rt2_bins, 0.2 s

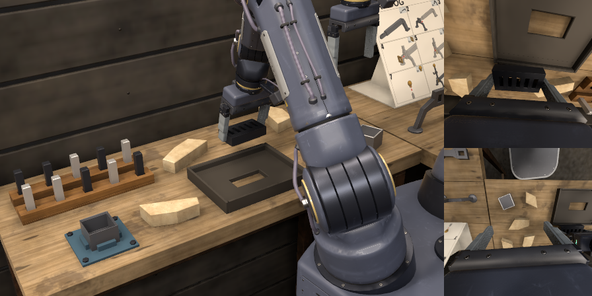R 403 -191 229, 0 0 -100, 0 100 0, 110. L 519 35 78, 25 -1 -97, 5 100 0, 98. Base. Camera -380 748 644, 71 -52 -47, -60 -80 -3

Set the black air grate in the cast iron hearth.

0 128 128 128 128 128 128 0 106 141 127 128 128 124 50 128 128 128
